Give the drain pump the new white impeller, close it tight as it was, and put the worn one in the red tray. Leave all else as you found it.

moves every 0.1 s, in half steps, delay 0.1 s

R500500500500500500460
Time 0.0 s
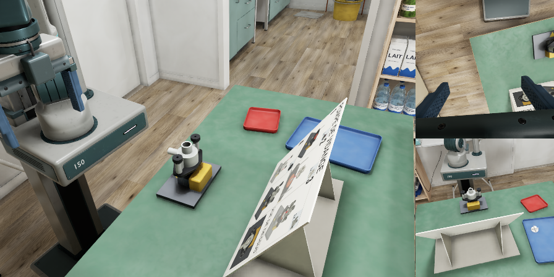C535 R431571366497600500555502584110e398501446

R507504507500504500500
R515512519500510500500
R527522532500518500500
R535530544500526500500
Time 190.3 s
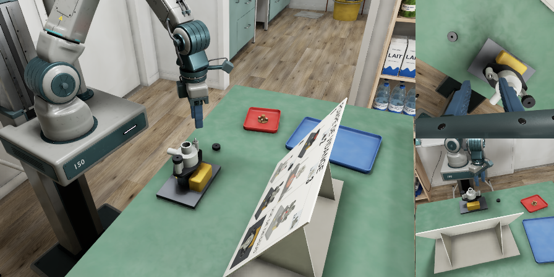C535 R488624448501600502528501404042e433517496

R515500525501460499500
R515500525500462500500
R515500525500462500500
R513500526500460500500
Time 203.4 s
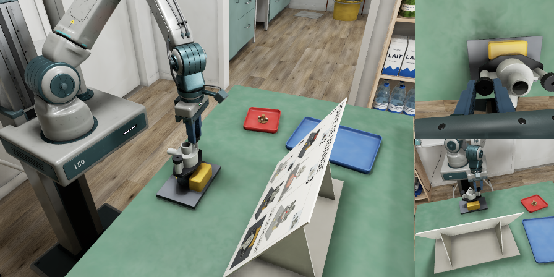C535 R486636444502600501459502409026e444529504

hold
R501502501500502500500
hold
hold
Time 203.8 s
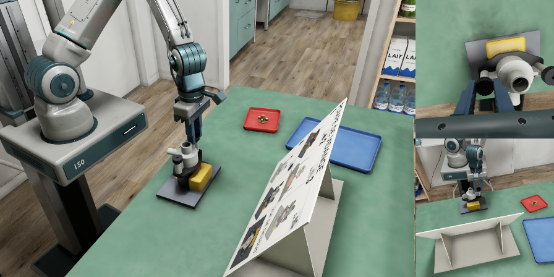C535 R486636444502600500452501412026e445530505

R501502501500478500515
R501502501500456500509
R500502500500432500500
R500500500500416500500
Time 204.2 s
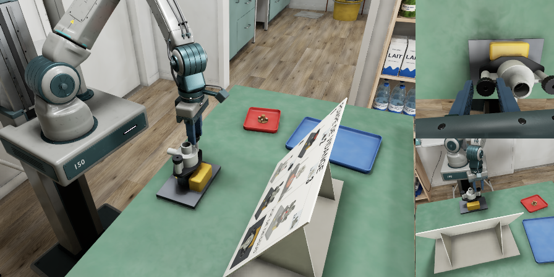C535 R486637444502600501471501404035e444528504

R500500500500402500500
R500498500500392500500
R499498499500386500500e486468453
R499500499500386500500
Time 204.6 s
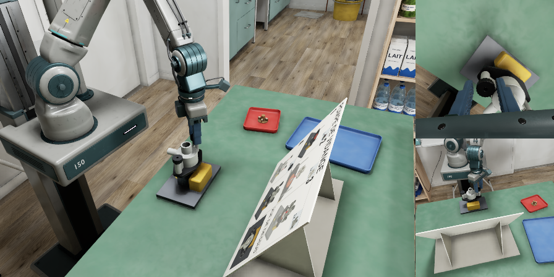C535 R485637444501600502541501409035e441521495

R500500500500386500500
R500500500500386500500
R500500500500386500500
R500500500501386501500e489484459
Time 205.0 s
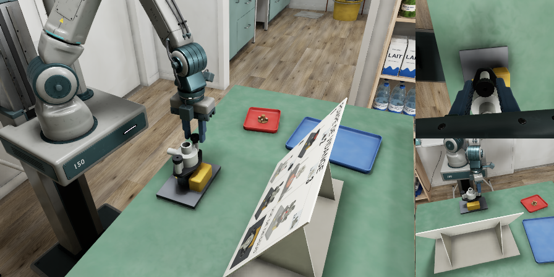C535 R484637444499600502595501468035e438516485

R500500500501386501500
R500500500500386500500
R499500499500386500500
R497500500500386500500
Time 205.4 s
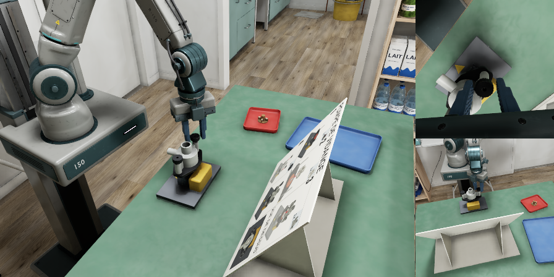C535 R484637443498600501588502547035e436512476

R499498501500386500500e492492469
R500498500500386500500
R500498500500386500500
R501500499500388500500
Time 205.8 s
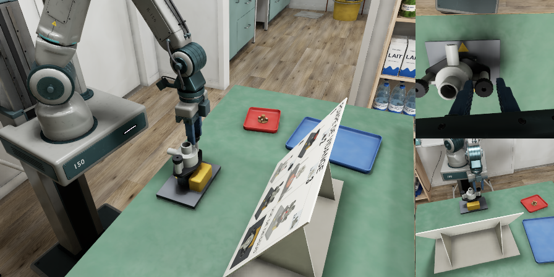C535 R484636443498600499526502597035e434510469

R500500500501388501500
R500500500500386500500
R500500500500386500500e494498479
R500500500500386500500
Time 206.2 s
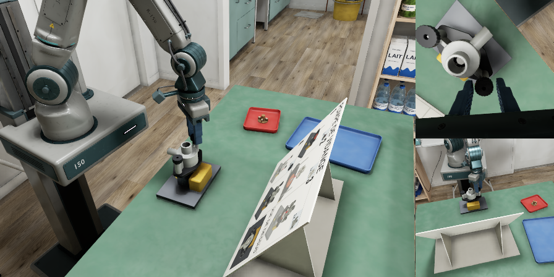C535 R485637443499600498448502585035e433509463

R500500500500386500500
R501500499500386500500
R499500499500386500500
R500500500500386500500
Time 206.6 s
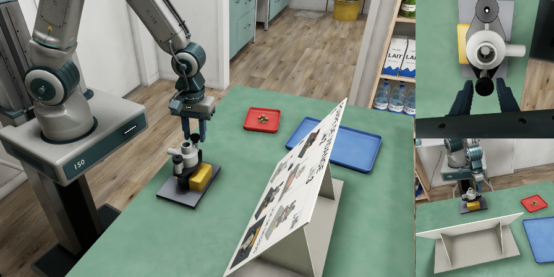C535 R486637443501600498402502520035e432509458

R500498500500386500500
R501498501500386500500e496500481
R501500501500386500500
R500500500500388500500
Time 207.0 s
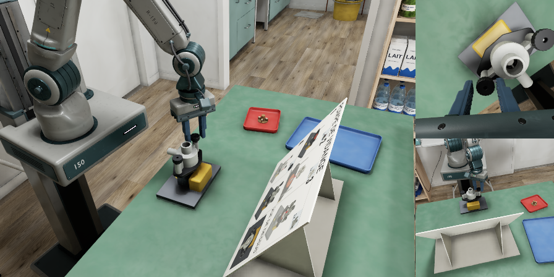C535 R486636444502600499418501442035e430509453

R500500497500400500500
R499500499500416500500
R500500500500438500500e497502473
R500500500500458500500
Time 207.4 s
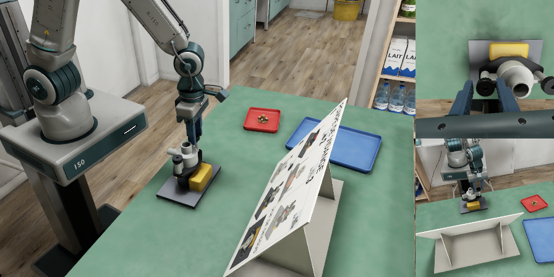C535 R486636444502600500472501404035e430509448

R500500497501478499500
hold
hold
R500500500
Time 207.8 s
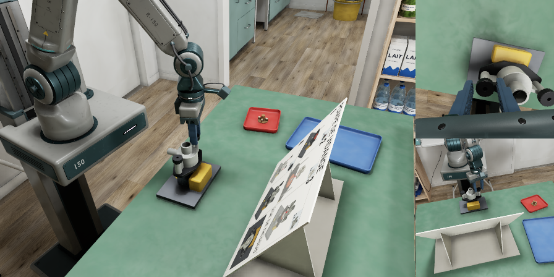C535 R486636444503600501486502401035e429509445

R500500500500500500465
hold
hold
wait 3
R500500500500520500500e499502490
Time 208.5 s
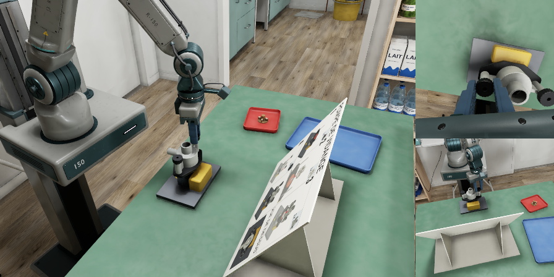C535 R486636444503600501486502401025e429509445

R499500501501544501500
R499500501501568501500
R499502501500584500500
R499502501500598500500
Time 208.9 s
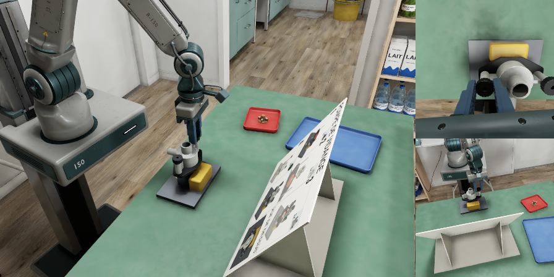C535 R486636444503600501460502409025e429510445

R499502501500608500500
R499502501500614500500
R500502503500614500500
R500502503500614500500
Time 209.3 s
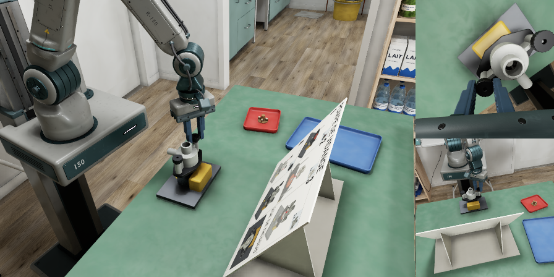C535 R486636443502600498408502460025e430509450

R500502503501614499500
R500500503501614499500
R503500503500614500500
R503502503500614500500
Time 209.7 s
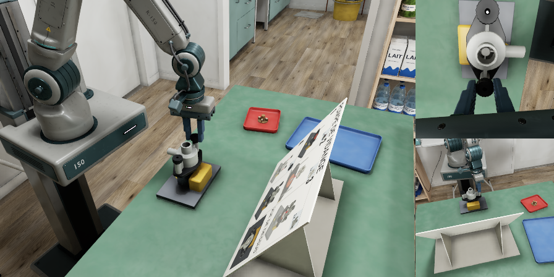C535 R485636442501600497408502539025e431509454

R503502503501614499500
R503502503501614499500e506502530
R503502503500614500500
R503502503500614500500
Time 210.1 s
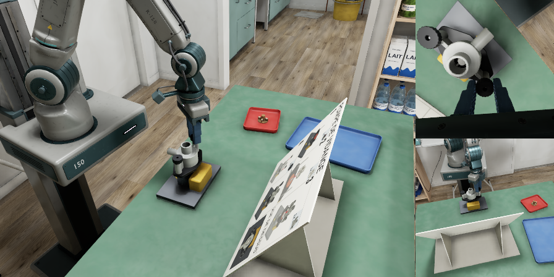C535 R485636442499600498456501590025e432509459

R504502502499616499500
R504502502499616499500
R504502502499614499500
R504500502499614499500
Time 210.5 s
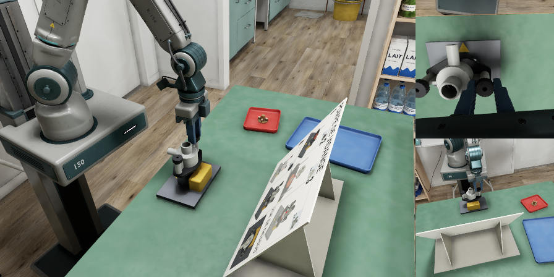C535 R484637443497600500545502589025e433510465

R503500500499614499500
R503500500500614500500e509508538
R503500500500614500500
R500500500500614500500
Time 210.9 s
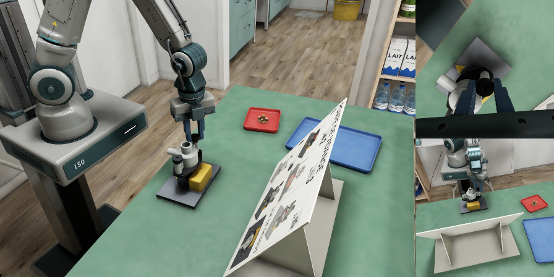C535 R484637444498600502596502529025e435511471

R500500500500616500500
R500500500500616500500
R500500500499614501500
R500500500499614501500e514520550
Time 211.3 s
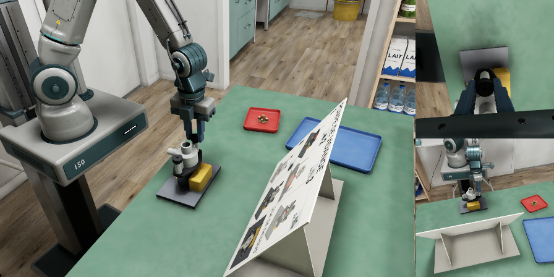C535 R485637444500600503586502449025e437513479

R500500500500614500500
R501502501500614500500
R500502503500612500500
R499502501500600500500e518534557
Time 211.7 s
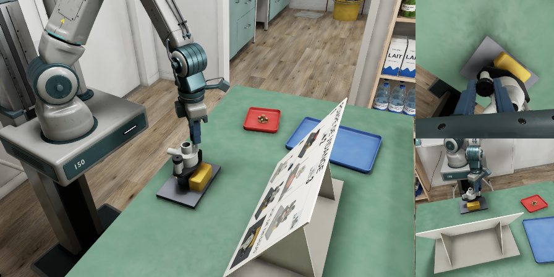C535 R485637444502600502522502402025e440517488

R499502501500584500500
R499500501500562500500
R499500501500542500500
R499500501500522500500
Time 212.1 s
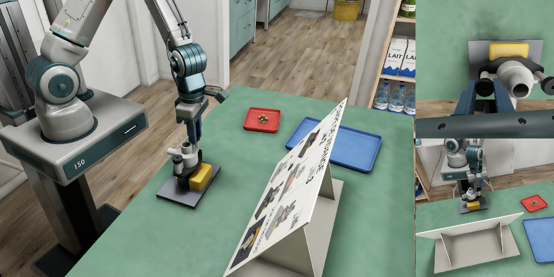C535 R486637444503600501462502408025e442523498

hold
hold
R499500501500480500515
R499500501499456501510
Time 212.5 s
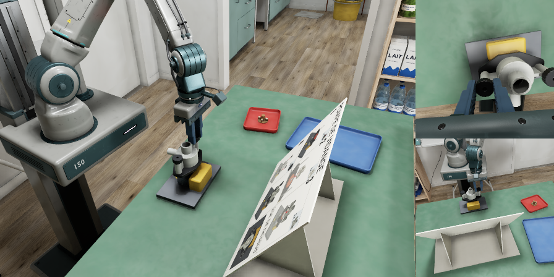C535 R486637443503600501453502412025e443524499

R497500500499432501500
R499500499500416500500
R500500500500400500500
R500500497500392500500e489478459
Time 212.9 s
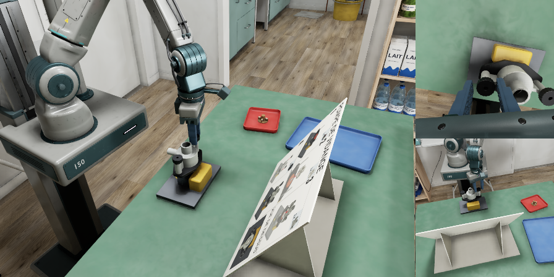C535 R485637444502600501494501400035e441520493

R500500500500388500500
R500500500500386500500
R500500500500386500500
R500500500500386500500
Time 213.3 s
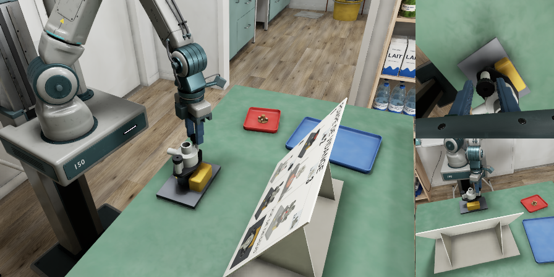C535 R485637444500600502567501426035e438515484

R500500500500386500500
R500500500501386501500
R500500500501386501500
R500500500500386500500
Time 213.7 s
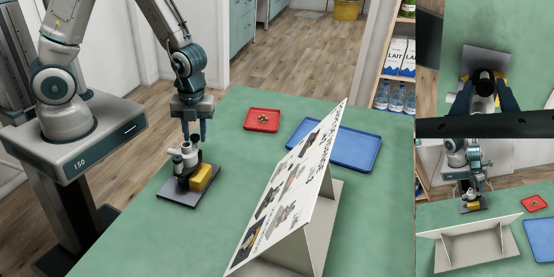C535 R484637444498600502600502498035e436512475

R500498500500386500500e492492471
R500498500500386500500
R501500501500386500500
R500500500500386500500
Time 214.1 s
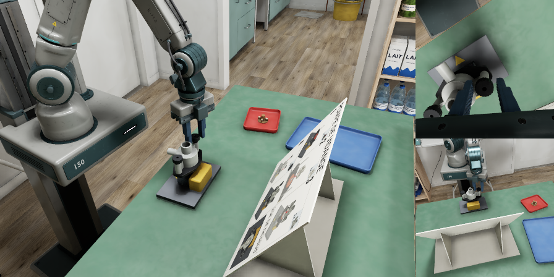C535 R484637443497600500577502564035e434511469

R499500499500386500500
R499498499500386500500
R499498499500386500500
R500500500500386500500
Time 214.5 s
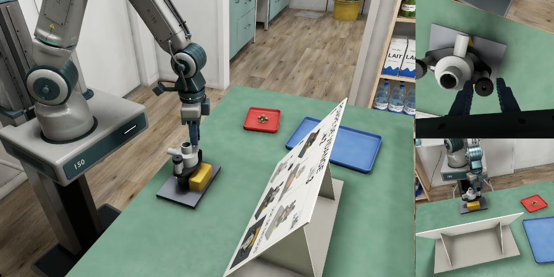C535 R485637443498600498496502600035e433509462

R500500500500386500500e498500480
R500500500500386500500
R500500500500386500500
R500500500500388500500
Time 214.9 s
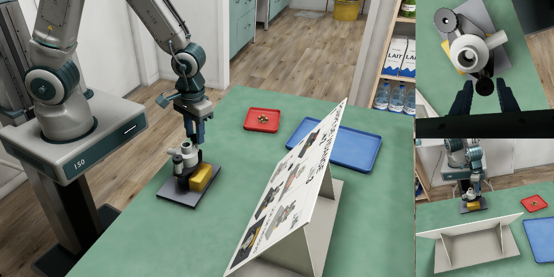C535 R485637443500600497424502565035e432509457

R500500500500388500500
R500500500500386500500
R499500499500386500500
R499500499500386500500
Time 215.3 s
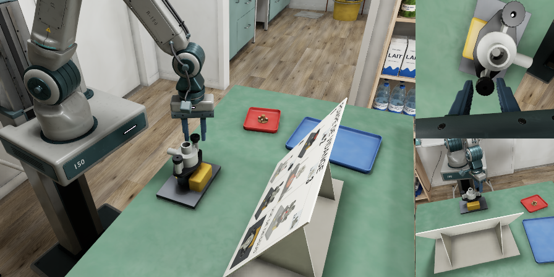C535 R486637443502600498401502490035e431509452

R499500501500386500500e495502480
R500500500500388500500
R500500500500400500500
R501498499500416500500
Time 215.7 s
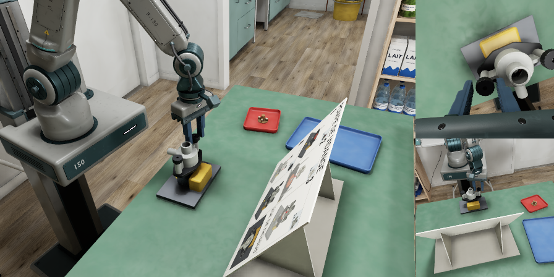C535 R486637444502600500439501421035e430510447

R501498499500436500500
R501500499500456500500e496504479
R500500500500478500500
hold
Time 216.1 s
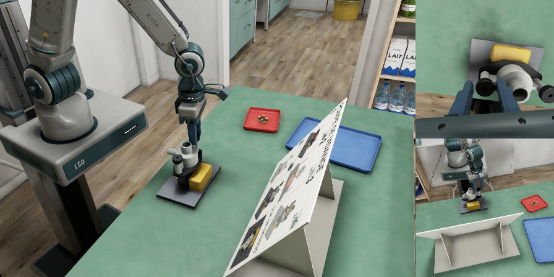C535 R486637444502600501483501401035e429510443

hold
hold
R499500499500500500465
hold
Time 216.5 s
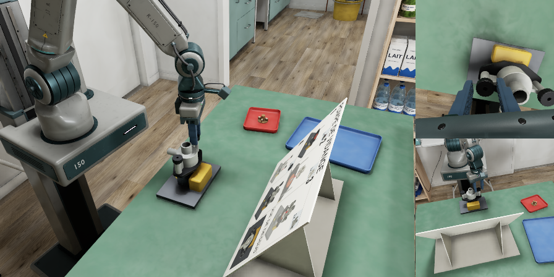C535 R486637444502600501486501401035e429510442

R500500500
hold
hold
hold
R500500500500522500500
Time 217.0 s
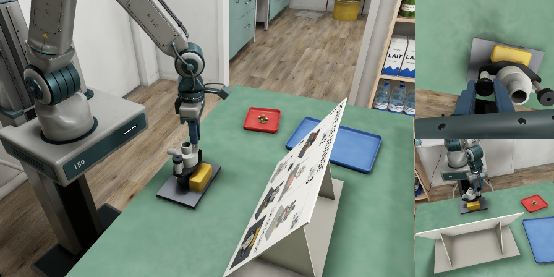C535 R486637444502600501486501401025e429510442

R500500500500544500500
R501500501500566500500
R500500503500584500500
R500500503500598500500
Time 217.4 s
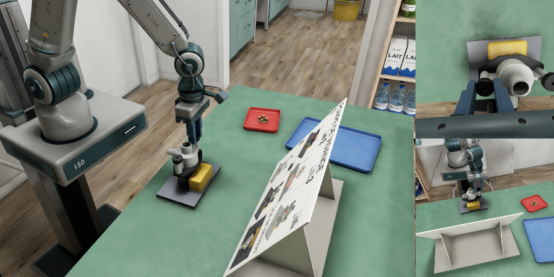C535 R486637443502600500453501412025e429510444

R499500501500608500500
R499500501500614500500
R500500503500614500500
R500502503500614500500
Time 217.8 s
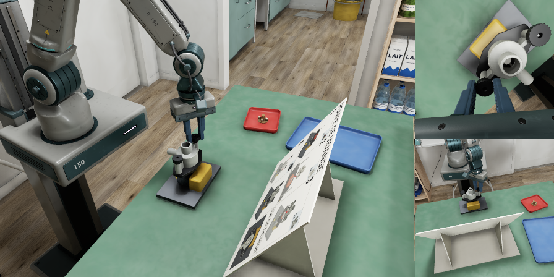C535 R486637443502600498405501470025e430509448

R501502501500614500500
R501502501500614500500
R501502501500614500500
R501502501500616500500e508500531
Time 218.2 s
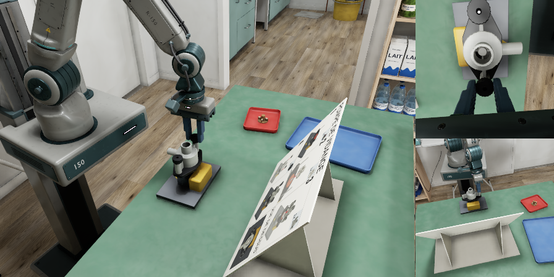C535 R485637442500600498412501548025e431509453

R501500501500616500500
R501500501500614500500
R501500501500614500500
R501500501500614500500
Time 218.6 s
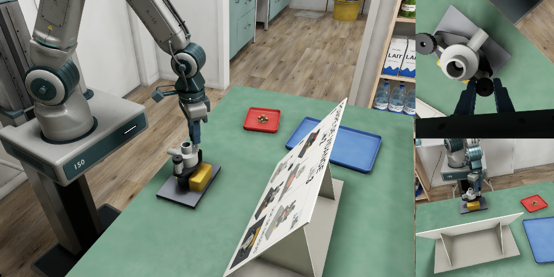C535 R485637442498600498475501597025e432509459

R504500502500614500500
R504500502500614500500
R504500502500614500500e510506534
R503500500500614500500
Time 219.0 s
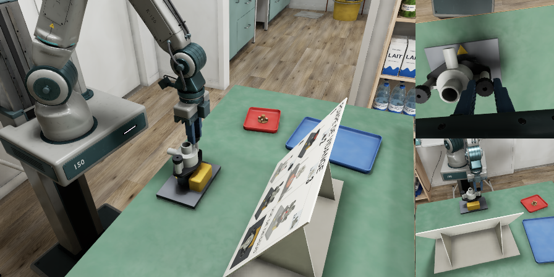C535 R484637443497600500554501584025e433510464

R503500500500614500500
R503500500500614500500
R503500500500614500500
R503502500500614500500
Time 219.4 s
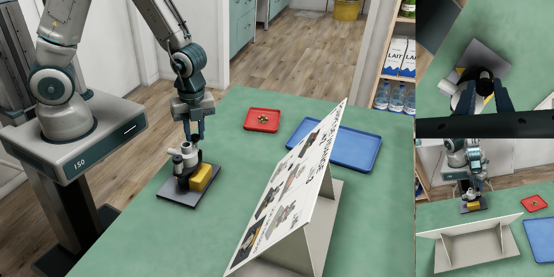C535 R484637444498600502598501519025e435511470

R501502501499616501500
R501502501499616501500e514516547
R501500501500614500500
R501500501500614500500
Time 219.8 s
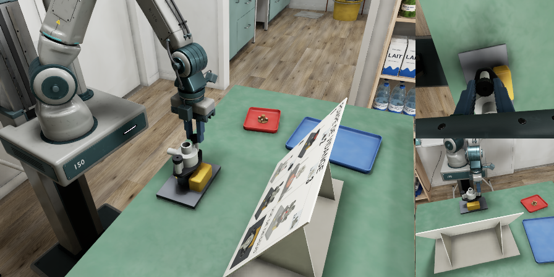C535 R485637444500600502586502449025e436513478

R501500501500614500500
R501500501500614500500
R501500501500612500500e517526550
R501500501500600500500
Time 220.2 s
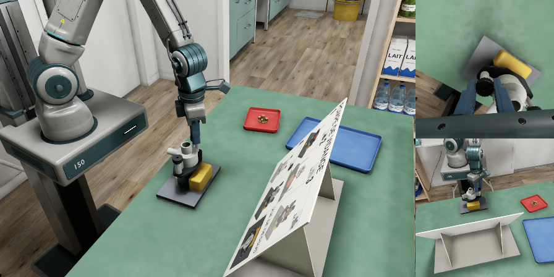C535 R486637444502600502512502401025e439517487

R500500503500584500500
R500500503500564500500
R500500503500544500500
R500500503500522500500
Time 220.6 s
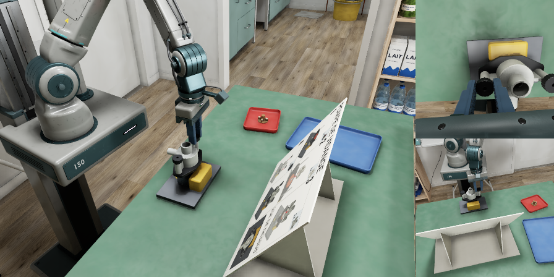C535 R486637444502600501458501409025e442521495

hold
hold
R500500503500480500514
R499500501500456500510
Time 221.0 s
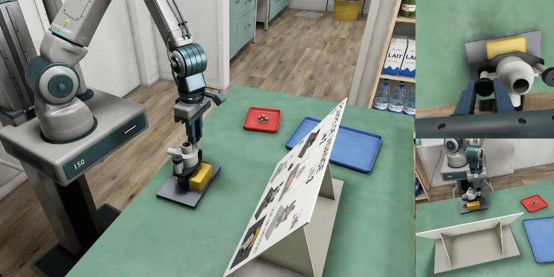C535 R486637443502600500453502412025e442522496

R499500501500434500500
R499500499500418500500
R499500499500404500500
R499500499500394500500
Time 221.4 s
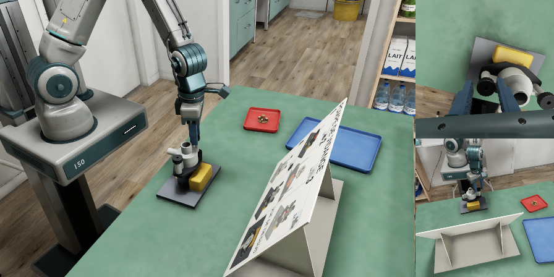C535 R486637444502600502501502400035e440519491

R499500499500390500500
R500500500500388500500e488484461
R500500500500388500500
R500498500500388500500
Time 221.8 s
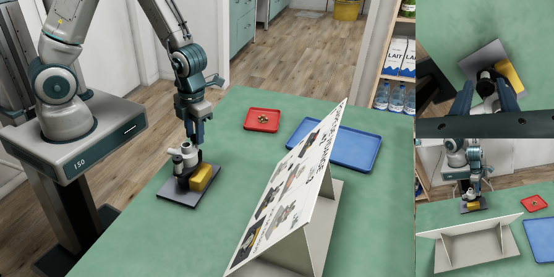C535 R485637444500600502565502424035e438514482

R499498499500390500500
R499500499500390500500
R500500500501390501500
R500500500501390501500
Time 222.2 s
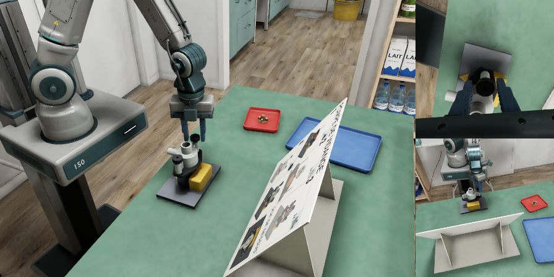C535 R484637444498600502600501503035e435512474

R501498499500390500500
R500498500500388500500
R500500500500388500500
R500500500500390500500e496498479
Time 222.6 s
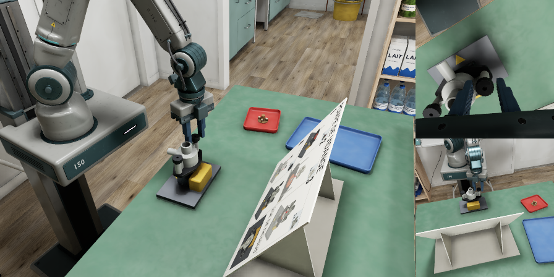C535 R484637443497600500568502573035e434510467

R500500500500390500500
R500500500500388500500
R500500500500388500500
R500500500500390500500
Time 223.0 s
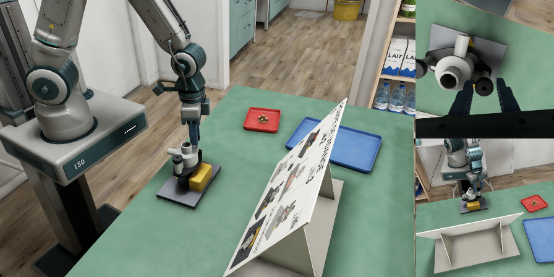C535 R485637443498600498495502600035e433509462

R500500500500390500500
R500500500500388500500
R500500500500388500500
R500500500500390500500
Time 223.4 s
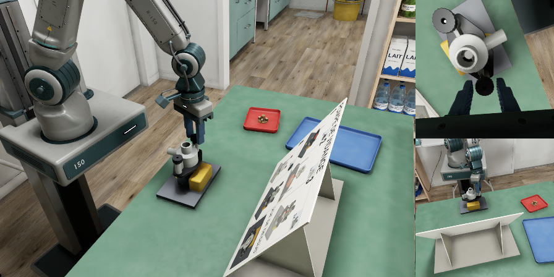C535 R485637443500600497425502566035e431509456

R500500500500390500500
R500500500500390500500e498502480
R500500500500388500500
R500500500500388500500
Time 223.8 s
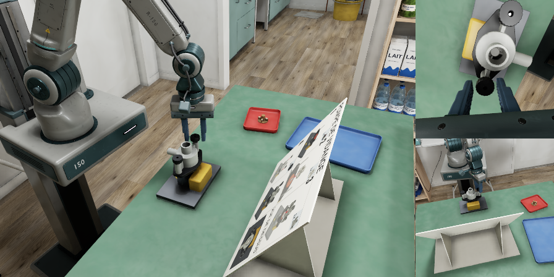C535 R486637443502600498400502494035e430509451

R500500500500390500500
R499500501500390500500
R499500501500388500500
R499500499500390500500
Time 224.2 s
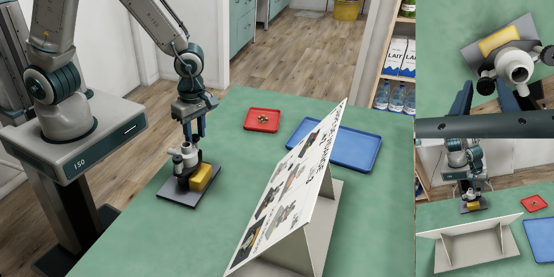C535 R486637444502600500435501424035e430510446

R500500497500402500500
R499500499500418500500e493506463
R500498500500440500500e491508459
R499498499500460500500
